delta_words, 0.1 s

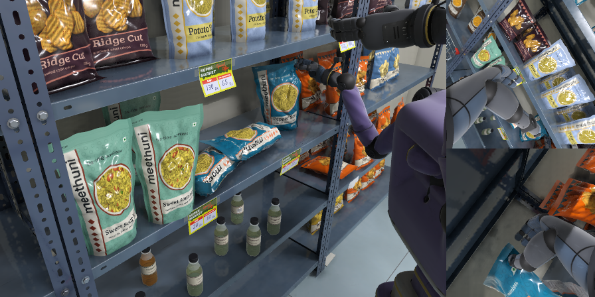R 288 360 1402, -99 -15 3, 3 0 100, 30, tips 17 17 105, 26 62 107, 7 62 107. L 258 95 703, -5 2 100, 95 -31 5, 83, tips 17 11 104, 26 -92 107, 7 -92 107. Camera 1547, 0 46 89, 100 1 0

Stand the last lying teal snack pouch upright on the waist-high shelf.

R left 2 down 1 near 2 close 7t500503500i500495500m500495500 L right 0
